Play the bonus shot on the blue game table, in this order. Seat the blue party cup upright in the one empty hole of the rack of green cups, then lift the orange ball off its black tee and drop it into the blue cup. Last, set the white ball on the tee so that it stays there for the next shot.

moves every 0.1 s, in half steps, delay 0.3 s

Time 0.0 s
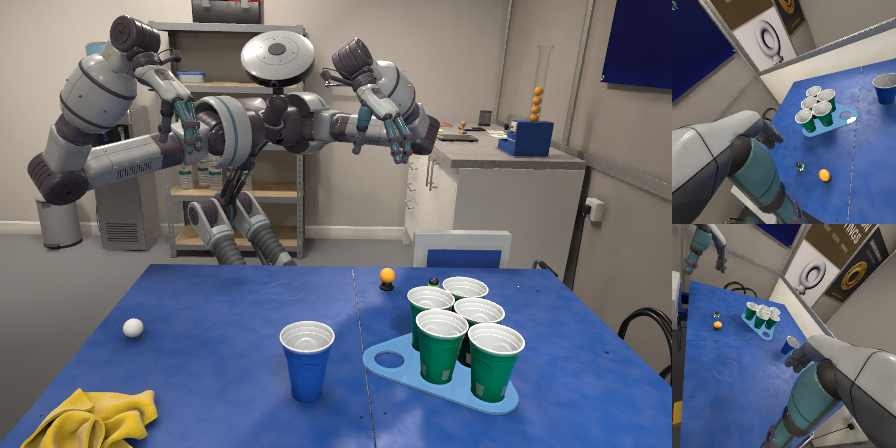C519 R406550524499600500572500431119t521487652i530630654m506630655e315581554 L524558548501600500428500570119t521514652i530370654m506370654e568560645

hold
R508504492t500503501i500497501m500496500
R517510477500502500500t500504501i500495501m500495500
R535520457500504500500t500504501m500495500
R550530436500506500500t500504501i500497500m500496500
R562536424500506500500t500506501i500498500m500498500
R565538418498508498500t500502500i500499500
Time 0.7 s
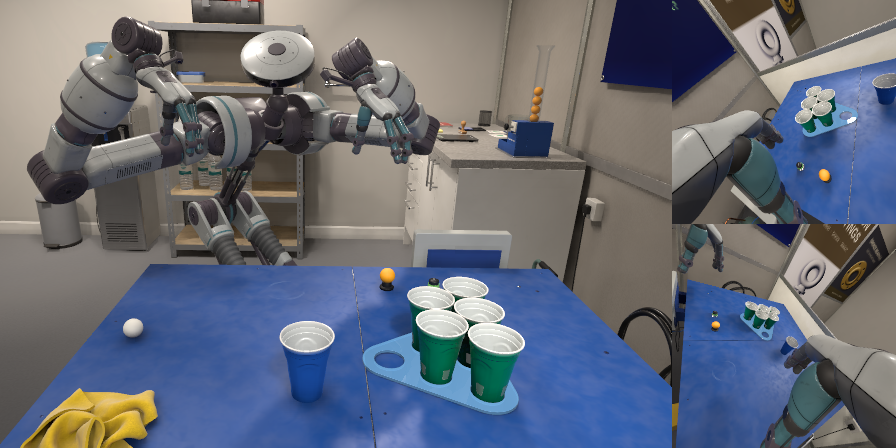C519 R408551521499600500571501430116t521490653i530625655m506626654e315580554 L524558548501600500428501570119t521514652i530370654m506370654e568560645

R567538416498510498500t500504501i500498501m500499500
R567538416498510498500t500498500i500501500
R569538416498510498500 L500500500
R569540416496510498500t500498499i500501499
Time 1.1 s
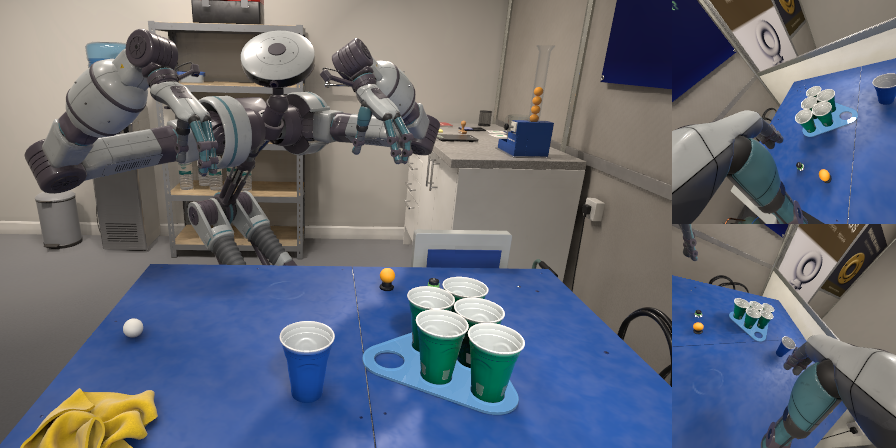C519 R423559503499600501567502426109t522494654i530623655m506624654e317569551 L524558548501600500428501570119t521514652i530370654m506370654e568560645

R567540416496510498500
R567538416496510498500
R567538416498512496500e551430472
R569538416498512496500e559436470
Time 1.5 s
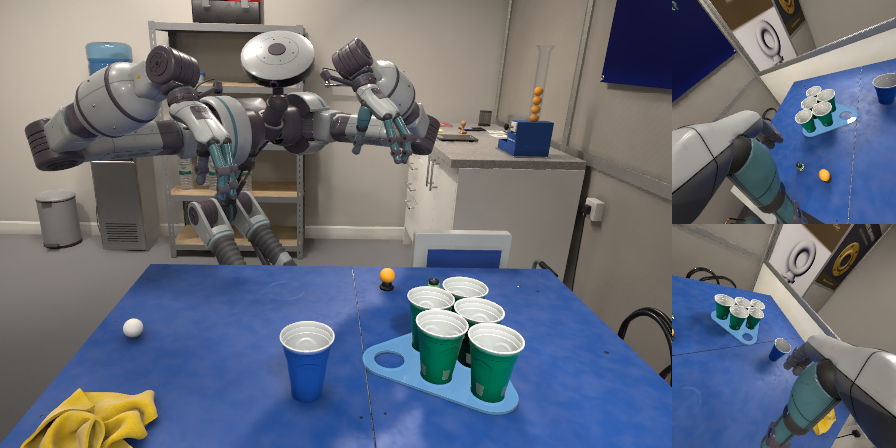C519 R437568485498600501562502421109t522493654i530623654m506623654e323554546 L524558548501600500428501570119t521514652i530370654m506370654e568560645

R569538416496510498500e567438470
R569538416496510498500e575442470
R569538416496510496500e579454470
R569538416496510496500
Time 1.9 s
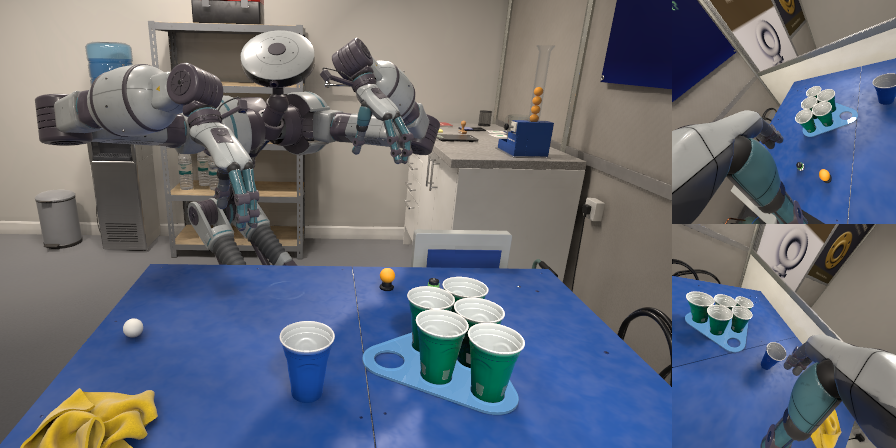C519 R451576467498600501555502417110t522493653i530623654m506623654e336538539 L524558548501600500428501570119t521514652i530370654m506370654e568560645

R569538418496510498500
R569538418498510498500
R569540418498508498500
R567546418496506498500
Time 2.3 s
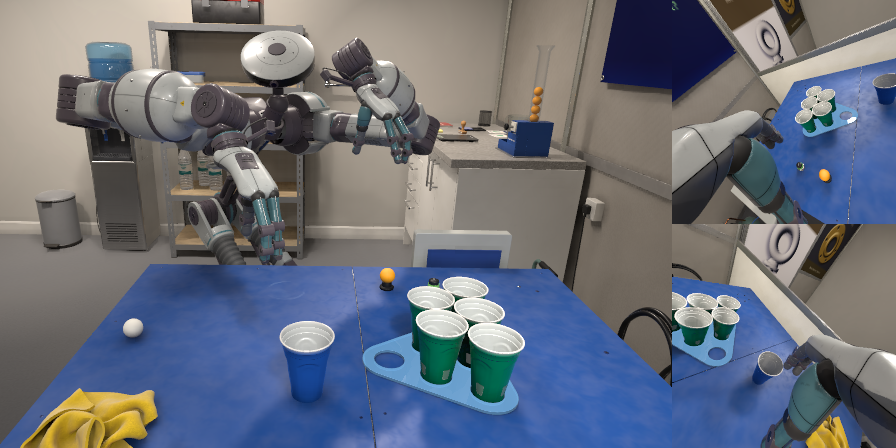C519 R466584449499600501549501413110t522493653i530623654m506623654e356528532 L524558548501600500428501570119t521514652i530370654m506370654e568560645

R562554424496506498500
R556564434
R542562451
R527552467
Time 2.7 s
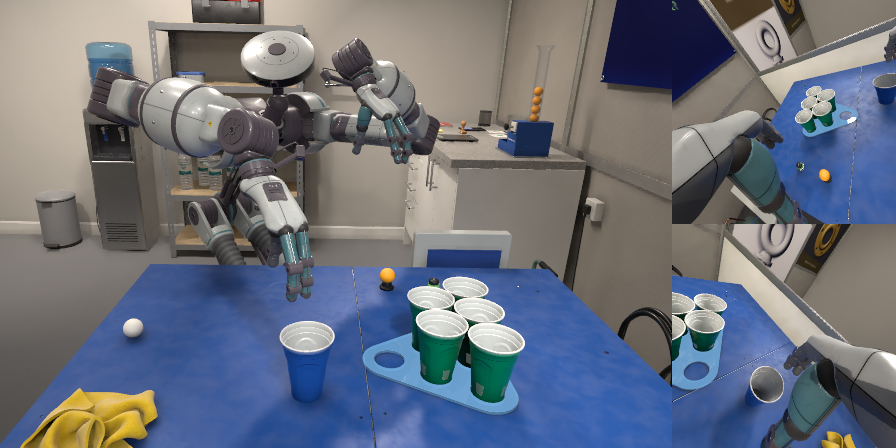C519 R479594432499600502545502411110t522493653i530623654m506623654e379527526 L524558548501600500428501570119t521514652i530370654m506370654e568560645

R511530484
R504510494
R500500500
hold
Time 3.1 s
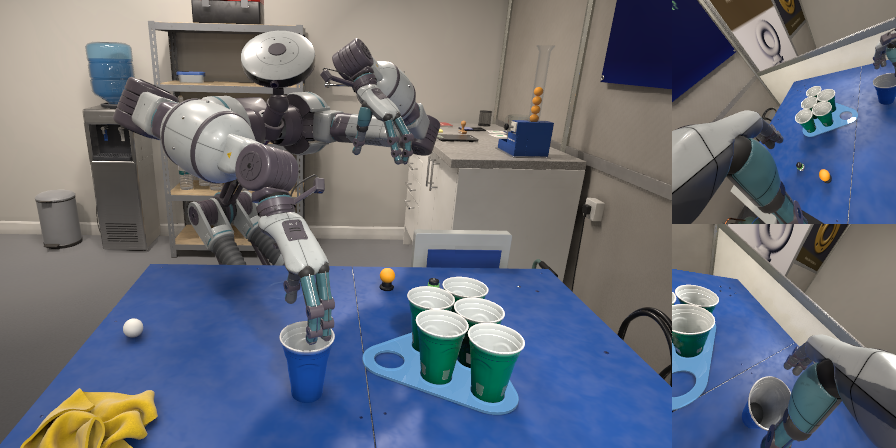C519 R485604424499600501544501410110t522493653i530623654m506623654e389531524 L525558548501600500428500570119t521514652i530370654m506370654e568560645

R502502500
hold
R500500500
R500508502
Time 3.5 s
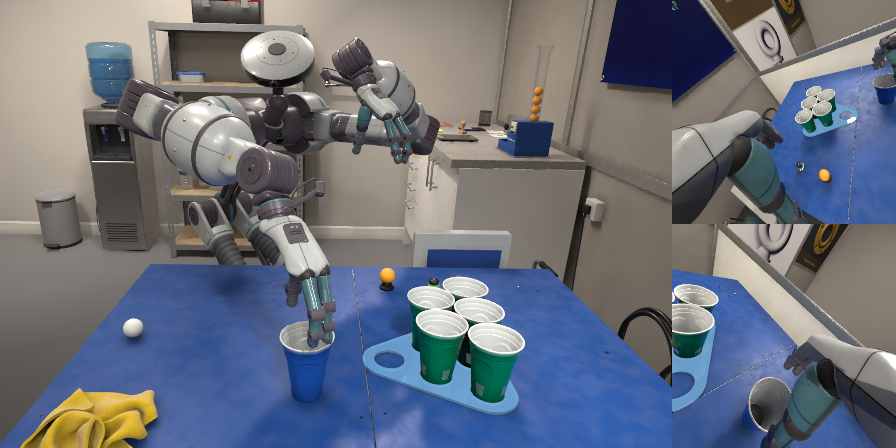C519 R486604424500600500544500410110t522493653i530623654m506623654e390532523 L525558548501600500428501570119t521514652i530370654m506370654e568560645

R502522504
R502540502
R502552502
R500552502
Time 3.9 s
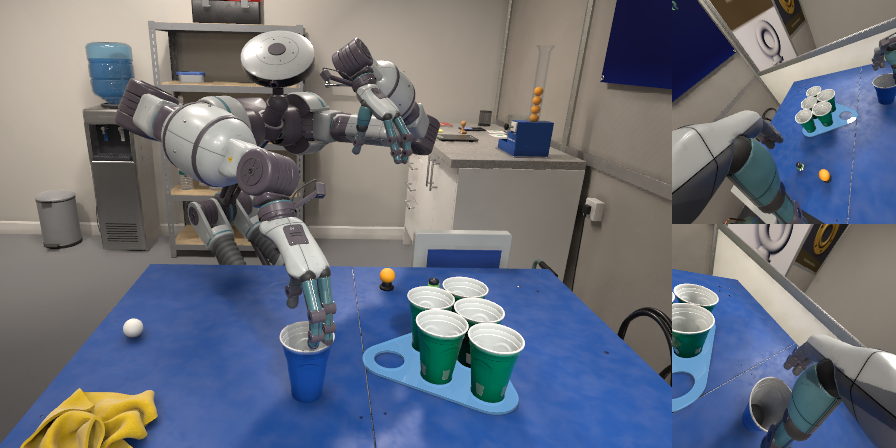C519 R486606424500600500544500410110t522493653i530623654m506623654e390532523 L524558548501600500428501570119t521514652i530370654m506370654e568560645

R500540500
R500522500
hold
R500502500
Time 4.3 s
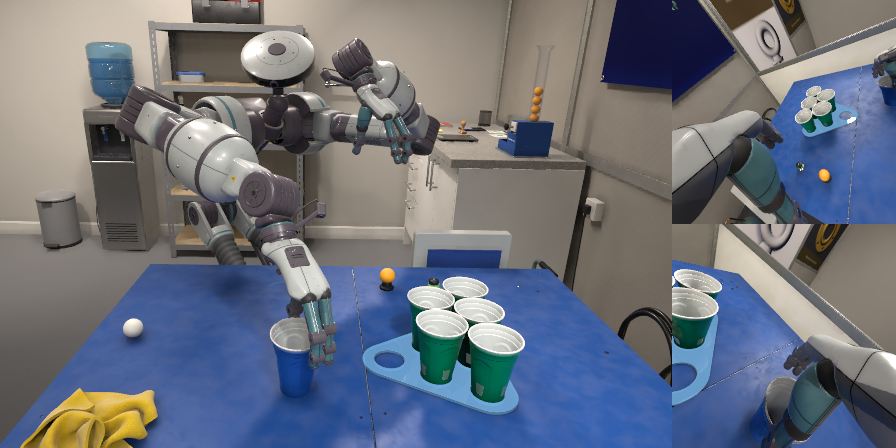C519 R486616425500600500544500410110t522493653i530623654m506623654e391535523 L524558548501600500428500570119t521514652i530370654m506370654e568561645

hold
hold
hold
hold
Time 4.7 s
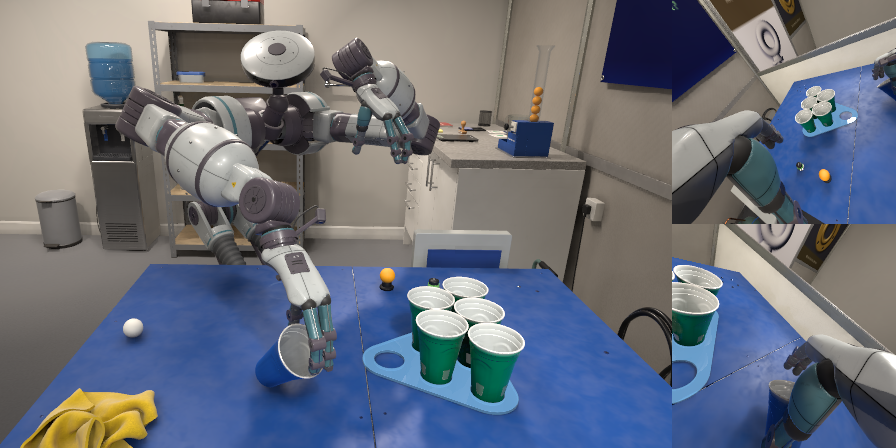C519 R486618425500600500544500410110t522493653i530623654m506623654e391537522 L524558548501600500428501570119t521514652i530370654m506370654e568560645

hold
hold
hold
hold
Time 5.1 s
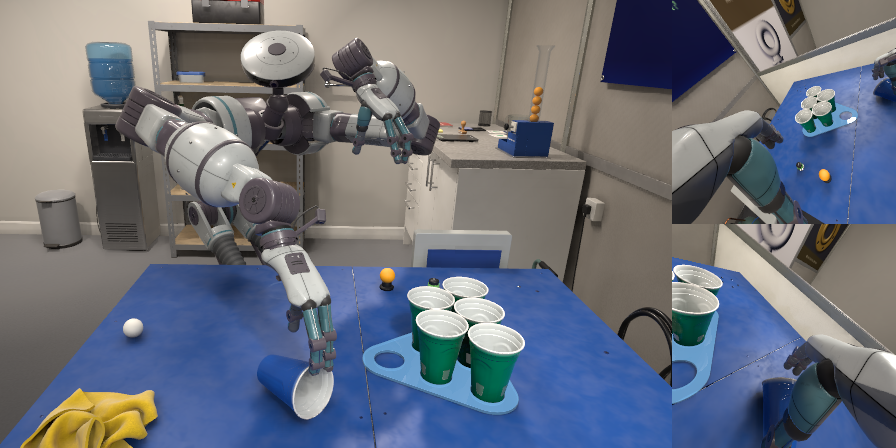C519 R486618425500600500544500410110t522493653i530623654m506623654e391537522 L524558548501600500428500570119t521514652i530370654m506370654e568561645

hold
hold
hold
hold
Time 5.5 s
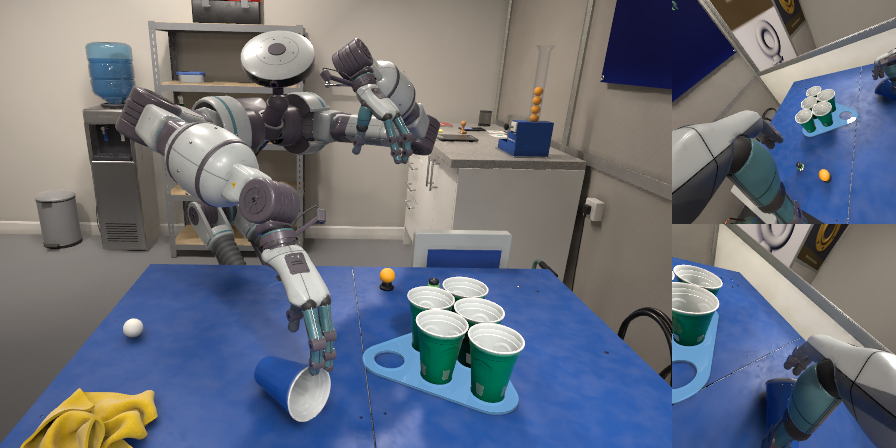C519 R486618425500600500544500410110t522493653i530623654m506623654e391537522 L524558548501600500428500570119t521514652i530370654m506370654e568561645

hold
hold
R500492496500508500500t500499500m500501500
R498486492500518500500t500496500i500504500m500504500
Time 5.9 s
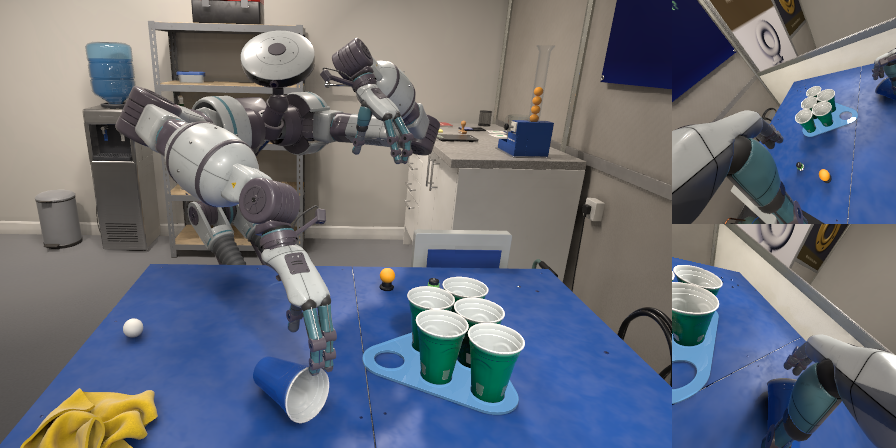C519 R486618425500600500544500410110t522493653i530623654m506623654e391537522 L524558548501600500428500570119t521514652i530370654m506370654e568561645

R500482492500526498500
R498486492500532498500m500503500e516486503
R498488492500534500500e522488503
R500492492500536500500
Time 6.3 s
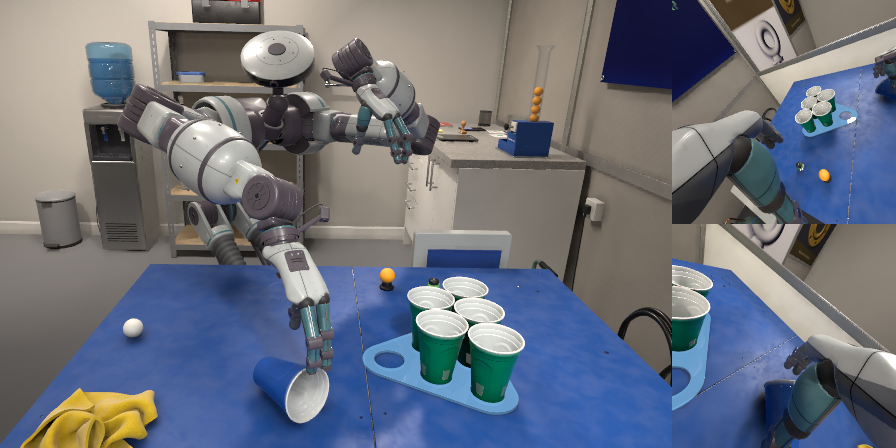C519 R486616423501600500534500406117t521489653i530627654m506626655e393534523 L524558548501600500428500570119t521514652i530370654m506370654e568560645

R500494492500536500500
R500494492500534502500
R498496492500534502500
R500496490498536500500
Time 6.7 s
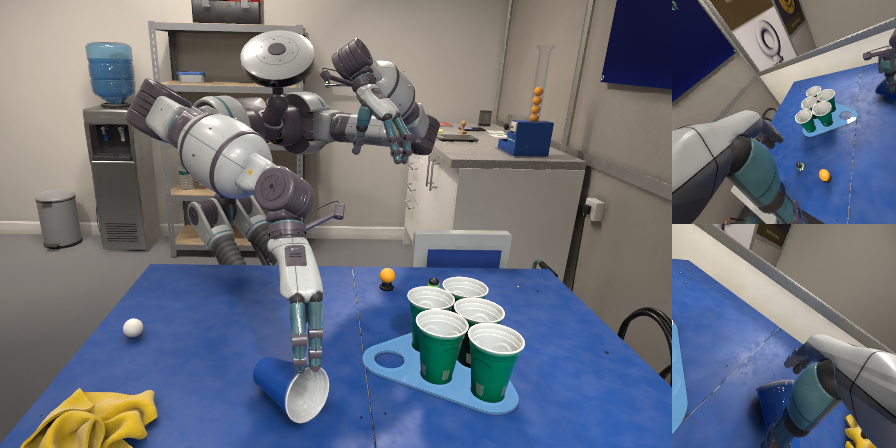C519 R485613422502600500508500400118t522489653i530628654m506627655e399532523 L524558548501600500428500570119t521514652i530370654m506370654e568560645

R498498490500536500500
R498498490500534500500
R498498490500534500500
R500498492500534500500
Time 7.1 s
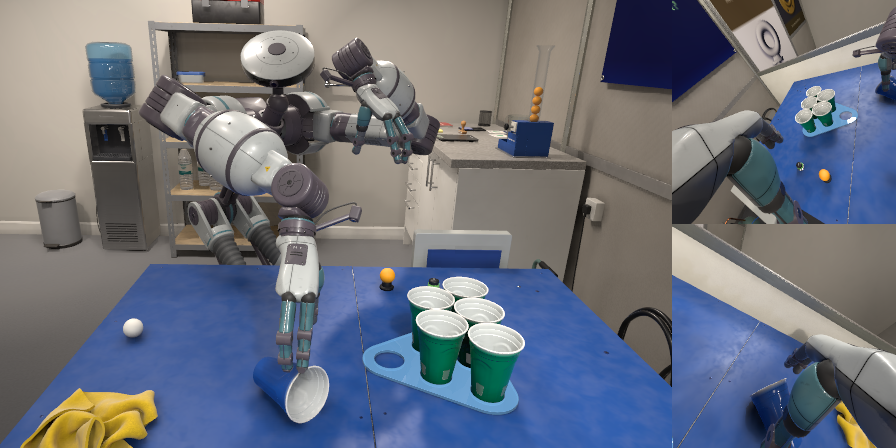C519 R485613420502600499485499401118t522489653i530628654m506627655e405531524 L524558548501600500428500570119t521514652i530370654m506370654e568560645

R500498490500536502500e548520504
R498500490500536502500e544532501
R498502488500534500500
R496504486500534500500
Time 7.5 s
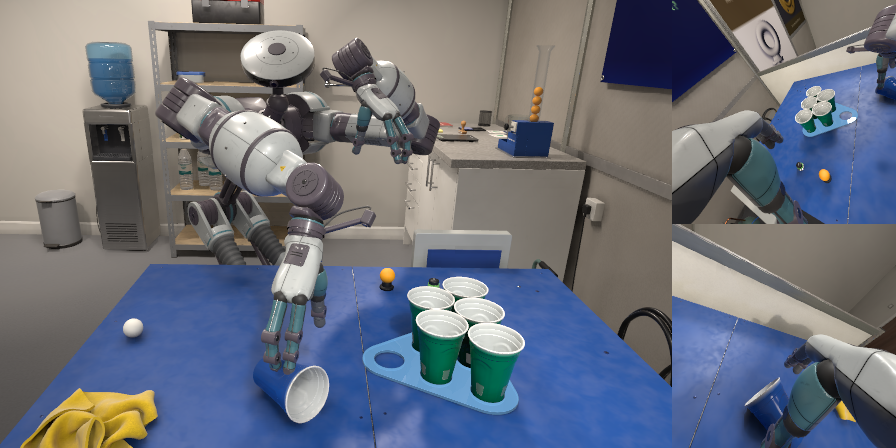C519 R484612417502600499457500410118t522489653i530628654m506627655e416533524 L524558548501600500428501570119t521514652i530370654m506370654e568560645

R498502486500532500500
R500502488500530502500e554554504 Le500502500
R498502490500522502500e536552503
Re514528502
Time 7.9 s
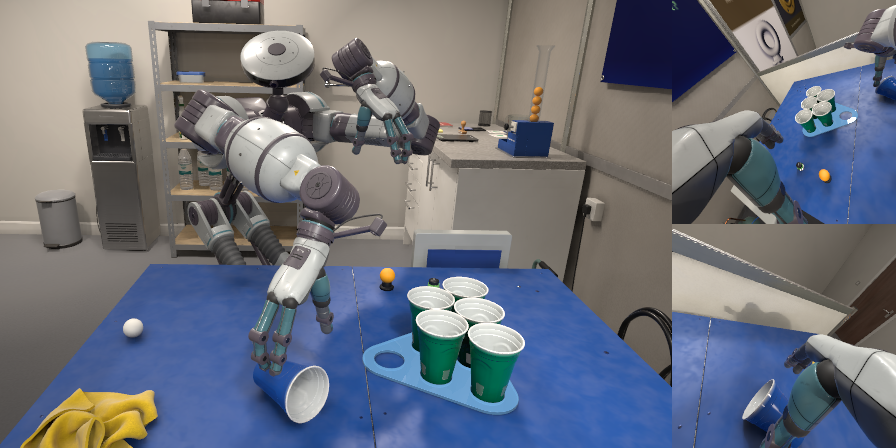C519 R484612415503600498438500422118t522489653i530628654m506627655e424538525 L524558548501600500428501570119t521514652i530370654m506370654e568561645

hold
hold
R500500502
hold
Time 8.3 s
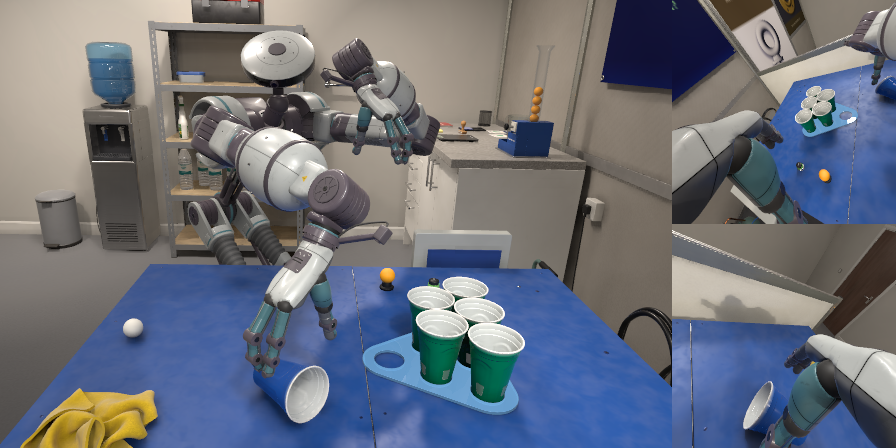C519 R483612413502600498428500430118t522489653i530628654m506627655e432547525 L524558548501600500428500570119t521514652i530370654m506370654e568560645

hold
hold
R500512502
R500528502
